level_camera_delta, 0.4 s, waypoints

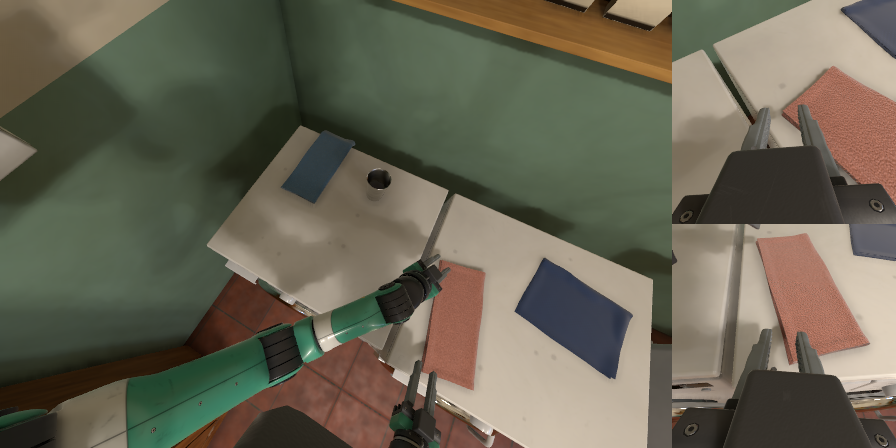R 204 601 -131, 48 59 65, 80 0 -60, 26. L 283 603 117, 70 58 42, 51 0 -86, 30. Base. Camera 669, 0 93 36, 100 0 0

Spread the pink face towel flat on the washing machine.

R529523499496507502500 L539521491497503505500 B500500500
